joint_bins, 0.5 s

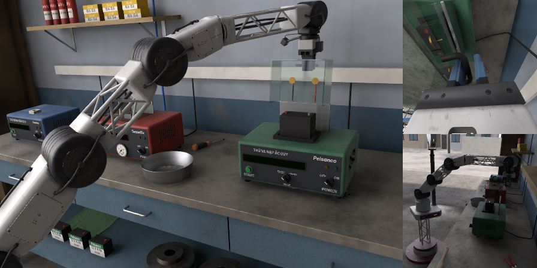R joints -20 48 -4 42 0 93 65, 1095 388 1254, 0 1 -100, 71 71 0, 20. Camera 400 -825 1466, 20 93 -32, 97 -24 -7

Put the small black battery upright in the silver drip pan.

128 126 128 131 128 127 128 54
